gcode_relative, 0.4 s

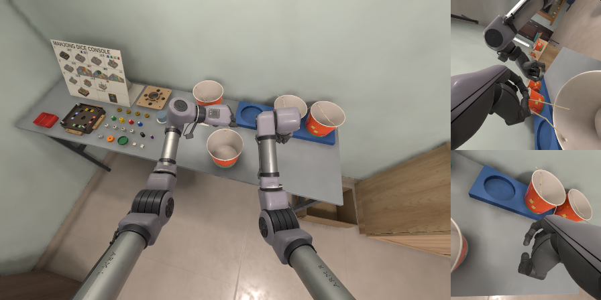R 592 -195 955, -27 20 -94, 78 -53 -34, 6, tips 15 31 108, 22 61 109, 5 43 73, -11 40 65, -27 38 59. L 645 -24 1027, 38 -47 -80, 24 88 -40, 0, tips 14 -42 109, 21 -49 110, 5 -45 62, -12 -43 56, -28 -40 51. Base. Head 0 62. Camera 224 0 1596, 47 0 -88, 0 -100 0

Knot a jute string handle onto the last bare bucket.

T1 G91 G1 X-9.8 Y37.6 Z-12.6 A8.4 B-6.1 C38.6 S4.4
T1 M100 (thumb) 0.2 2.6 -0.5
T1 M100 (middle) 0.0 0.4 -1.3
T1 M100 (ring) -0.1 -0.9 -0.2
T1 M100 (little) 0.0 -0.5 -0.2
T2 G91 G1 X-17.6 Y7.0 Z6.9 A-3.1 B17.2 C6.7 S0.0
